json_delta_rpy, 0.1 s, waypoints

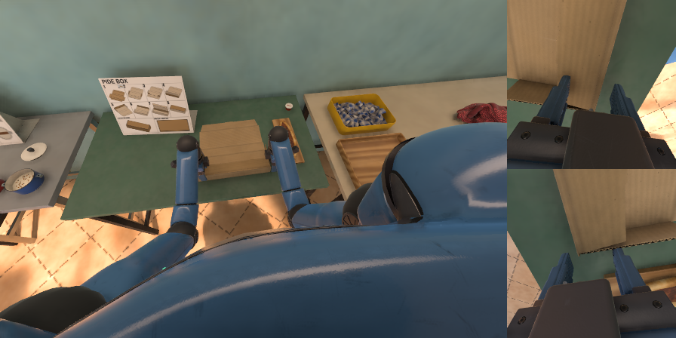R 471 -248 56, 0 -1 -100, 99 -16 0, 57. L 525 95 66, 0 0 -100, -99 15 0, 58. Base. Camera 91 -21 799, 45 -15 -88, -31 -95 0

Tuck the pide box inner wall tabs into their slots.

{"right": {"position": {"x": 0.1, "y": -0.2, "z": -0.3}, "rotation": {"roll": 0.4, "pitch": 0.0, "yaw": -0.2}}, "left": {"position": {"x": 0.2, "y": -0.1, "z": -0.3}, "rotation": {"roll": 0.3, "pitch": 0.3, "yaw": 0.2}}, "base": {"forward": -0.2, "left": 0.1, "turn_left": 0.0}}
